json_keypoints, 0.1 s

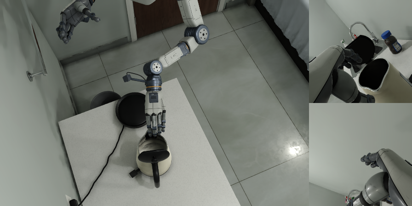R 490 22 1512, 64 75 17, 77 -64 -7, 96, tips 15 -12 123, 21 106 124, 4 106 125, -13 107 122, -28 104 102. L 590 298 1155, 47 23 -85, -77 -36 -52, 78, tips 15 0 124, 21 -93 125, 4 -94 125, -12 -94 122, -28 -95 107. Camera 967 499 2299, -37 -18 -91, -39 92 -2
{"right": {"points": [413.8, -67.6, 1490.9, 446.0, 59.3, 1515.8, 534.9, -14.6, 1507.7], "thumb": [14.9, -11.9, 123.1], "index": [21.1, 105.6, 124.2], "middle": [3.9, 106.2, 125.3], "ring": [-12.6, 106.7, 121.6], "little": [-28.2, 104.3, 102.2]}, "left": {"points": [533.3, 270.9, 1257.1, 551.8, 280.2, 1129.1, 627.9, 315.7, 1180.5], "thumb": [15.0, -0.1, 124.4], "index": [21.0, -93.2, 125.5], "middle": [4.0, -93.9, 125.1], "ring": [-12.5, -94.2, 121.6], "little": [-27.7, -94.7, 107.2]}}

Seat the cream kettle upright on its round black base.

{"right": {"points": [413.9, -67.6, 1490.8, 446.1, 59.3, 1515.7, 535.0, -14.7, 1507.6]}, "left": {"points": [535.9, 269.5, 1252.8, 554.7, 278.8, 1124.9, 630.3, 314.2, 1176.1], "thumb": [15.3, -0.6, 124.1], "index": [21.0, -93.8, 125.7], "middle": [4.1, -94.3, 125.4], "ring": [-12.5, -94.0, 121.6], "little": [-28.1, -95.4, 107.2]}}
